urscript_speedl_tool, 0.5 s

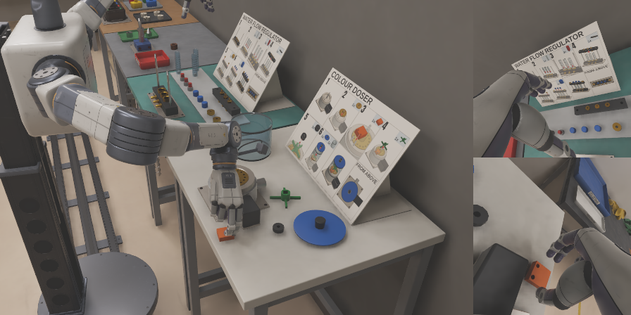R -26 765 859, -17 98 -5, 25 0 -97, 49, tips 15 15 124, 24 79 125, 6 78 125, -10 40 66, -22 40 59. L -133 425 1543, 0 100 0, -73 0 -68, 96, tips 15 12 123, 21 -106 124, 4 -106 125, -13 -107 122, -28 -104 102. Base. Camera 809, 0 55 83, 100 0 0

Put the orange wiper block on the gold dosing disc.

speedl(in_tool([0.009, 0.000, 0.049, 0.00, 0.00, 0.00]), a=5) # right
rq_move(168) # right
set_thumb([0.000, 0.013, 0.000]) # right
set_index([0.000, -0.018, 0.000]) # right
set_middle([0.000, -0.018, 0.000]) # right
set_ring([0.000, 0.000, 0.000]) # right
set_little([0.000, 0.000, 0.000]) # right
speedl(in_tool([0.000, 0.000, 0.000, 0.00, 0.00, 0.00]), a=5) # left
rq_move(0) # left
set_thumb([0.000, 0.000, 0.000]) # left
set_index([0.000, 0.000, 0.000]) # left
set_middle([0.000, 0.000, 0.000]) # left
set_ring([0.000, 0.000, 0.000]) # left
set_little([0.000, 0.000, 0.000]) # left
set_base([0.000, 0.000, 0.000])
